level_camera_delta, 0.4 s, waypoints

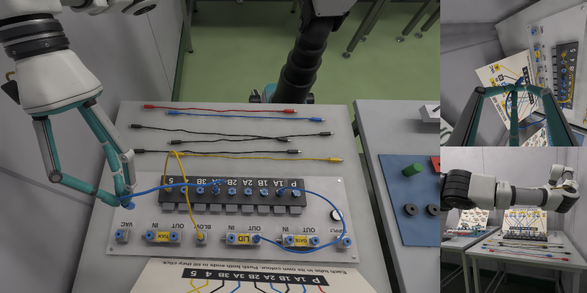R -156 346 84, 20 78 -59, 72 29 63, 0, tips 0 -4 200, 2 4 200, -6 5 201. Base. Camera 654, -1 90 43, 100 1 0

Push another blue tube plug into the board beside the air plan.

R509560466499480500507t500513495i490491495m514489493 B500500500
